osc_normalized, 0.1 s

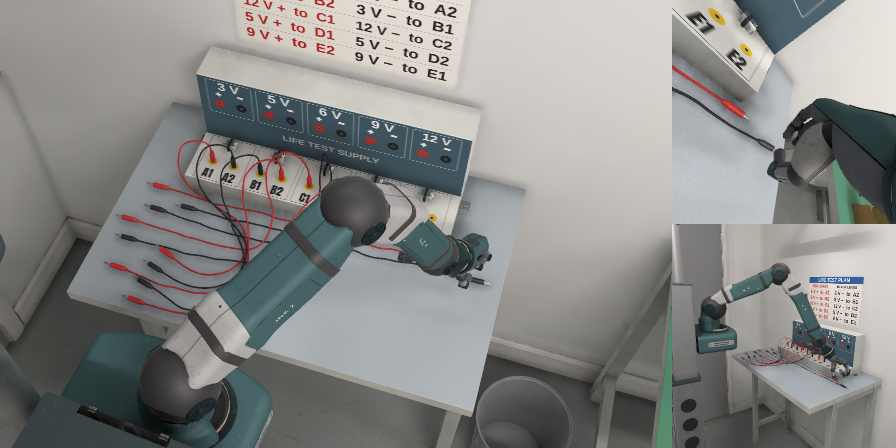R 587 -329 45, -3 -27 -96, 97 -23 3, 11, tips 17 29 106, 18 65 108, 6 44 74. Base. Camera -316 -374 1517, 52 20 -83, 36 -93 0

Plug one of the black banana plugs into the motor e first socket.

[-0.006, -0.008, -0.047, -0.012, 0.014, 0.019, 0.79, 0.000, 0.000, 0.000, 0.000, 0.000, 0.000, 0.000, 0.000, 0.000, 0.000, 0.000, 0.000]
